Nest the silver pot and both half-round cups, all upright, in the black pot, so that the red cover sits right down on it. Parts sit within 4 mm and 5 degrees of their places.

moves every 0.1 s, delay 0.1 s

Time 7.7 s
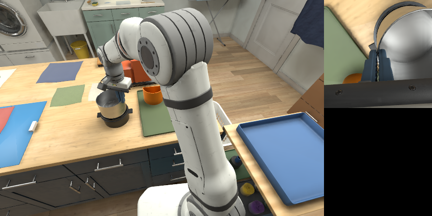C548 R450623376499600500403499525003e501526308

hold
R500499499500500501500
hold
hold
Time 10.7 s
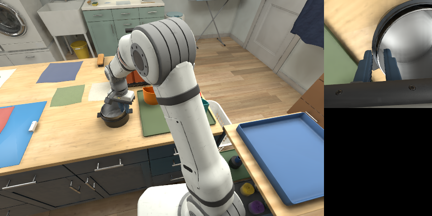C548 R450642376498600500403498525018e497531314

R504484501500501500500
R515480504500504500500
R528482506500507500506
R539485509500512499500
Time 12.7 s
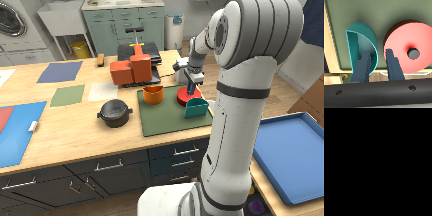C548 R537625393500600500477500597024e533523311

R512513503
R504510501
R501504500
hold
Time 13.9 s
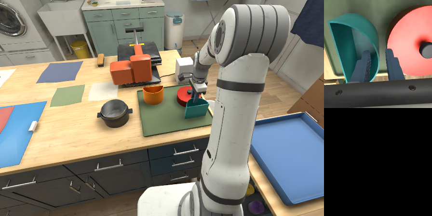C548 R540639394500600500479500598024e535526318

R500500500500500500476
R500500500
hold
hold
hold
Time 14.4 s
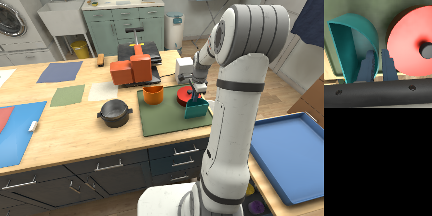C548 R540639394500600500479500598004e535526318

hold
hold
hold
R500488499
R499475499500499500500
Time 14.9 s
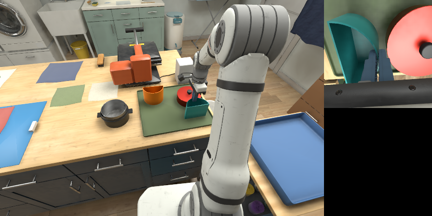C548 R540639394500600500479500598003e535526318

R495464500500494500500
R490462500500490500500
R481471499500488500500
R472483496500487500500
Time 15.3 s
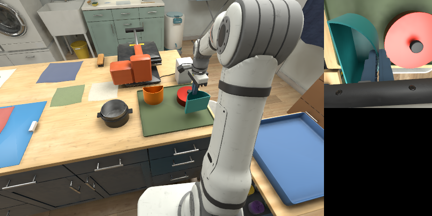C548 R536624393500600500468500595003e533522311

R460491494500485500500
R451494493500483500500
R447494492500481500500
R446493491499481500500
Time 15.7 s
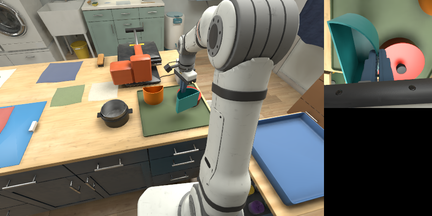C548 R520621391501600500450500586003e528521308

R446493490499481500500
R445493490500480501500
R444493491500480501500
R444492492500481501500
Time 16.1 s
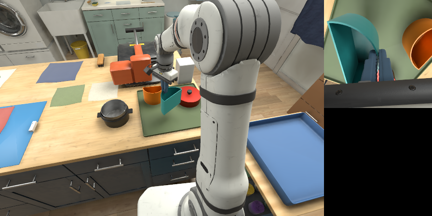C548 R495618387501600500425500566003e519521306

R445493494500481500500
R446493495500481500500
R447494494499481500500
R447495494499481501500
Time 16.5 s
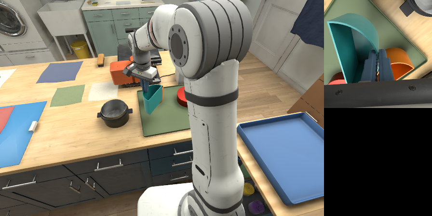C548 R472615385501600500410501543003e511523307

R447495493500481501500
R446495493500481501500
R446495493500480500500
R446495494500480500500
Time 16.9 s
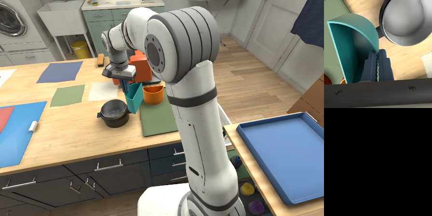C548 R450613382501600500401501517003e501527310

R447496493500481500500
R447497492500482501500
R452501492500484501500
R459505493500486500500
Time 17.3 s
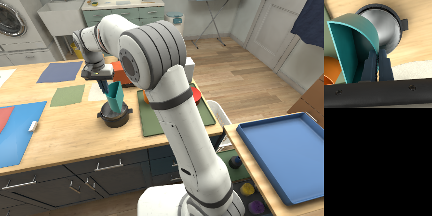C548 R431612379501600500400501493003e493531312

R474511495500492500500
R487514498500497501500
R496510500500499501500
hold
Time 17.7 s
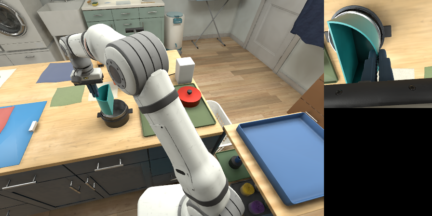C548 R421617378500600500401500483003e485536314

hold
hold
R501500500
R501502499
R501504499
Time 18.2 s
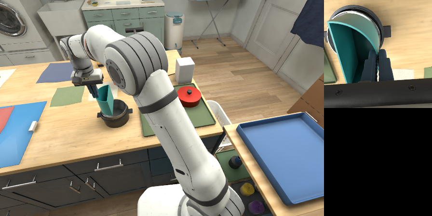C548 R421617378500600500401500483003e485536314

R500505500
R500505500
R500506500
R501505499
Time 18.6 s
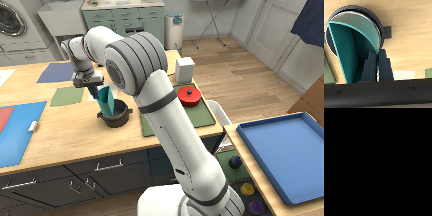C548 R421619378500600500401500483003e485537314

hold
hold
hold
R499508500
R499517501
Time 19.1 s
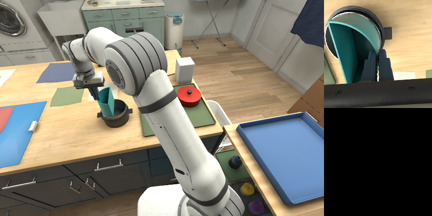C548 R421620378500600500401500483003e484537314

R500526500
R500529500
R500529499
R499526500
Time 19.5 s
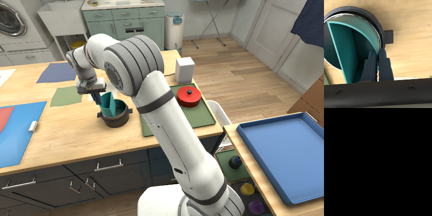C548 R421630378500600500401500483003e483539316

R499519500
R500511500
R500505499
hold
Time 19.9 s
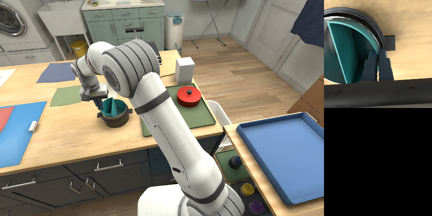C548 R421638378500600500401500483003e481542318

R500501500
hold
R500500500
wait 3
R500500500500500500515
hold
hold
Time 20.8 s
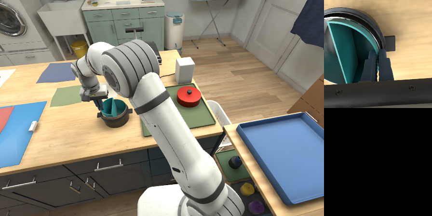C548 R421638378500600500401500483008e481542318

hold
hold
hold
R500490501
R502480502500501500500
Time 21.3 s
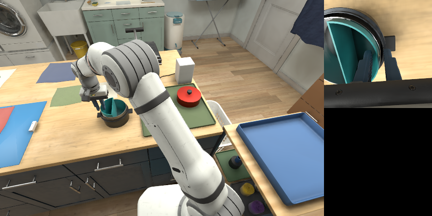C548 R421638378500600500401500483018e481541318

R511476505500503500500
R522480509500505500506
R535484514500509500500
R545488517500514500500
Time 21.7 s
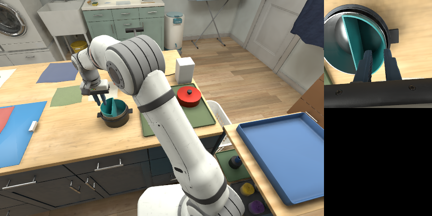C548 R427630381500600500401500488022e487537317

R549492520500516500500
R550494522500516500500
R549495522500516499500
R549494521500516499500
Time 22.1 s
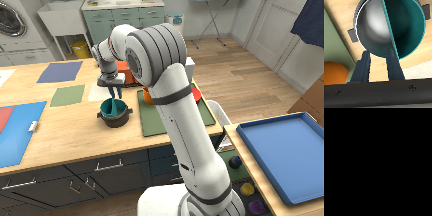C548 R444627388500600500400500508024e495534318

R549495521500516500500
R550496521500516500500
R550496521500516500500
R550496520500516499500
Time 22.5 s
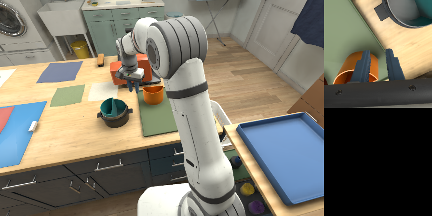C548 R467624397500600500406500533024e506531320

R550497520500516499500
R548499520500515499500
R544502518500513500500
R537506515500510500500
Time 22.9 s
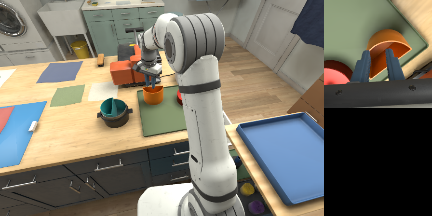C548 R487624406500600500415500553024e514531324

R524511510501506500500
R512514505
R504510502
R501503501500500499500
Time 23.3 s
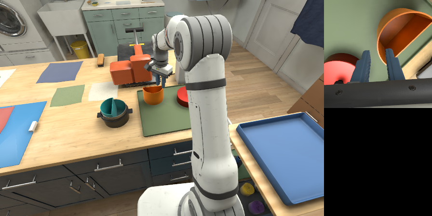C548 R496628409500600500419500559024e517533326

R500500500
hold
R500502499
R500512500
